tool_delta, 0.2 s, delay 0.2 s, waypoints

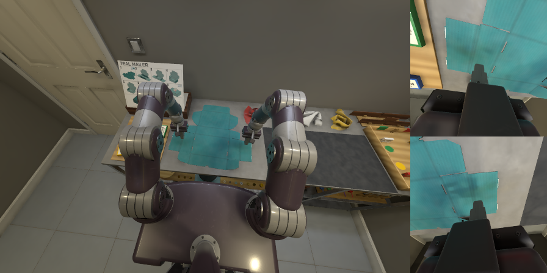R 258 772 440, -6 99 -8, 99 6 -11, 0. L -146 772 484, 5 99 -9, 99 -6 -10, 0. Base. Head 6 58. Camera 851, 0 85 53, 100 0 0

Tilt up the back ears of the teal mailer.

R584513522499501500500 L582490522501501500500 B500500500
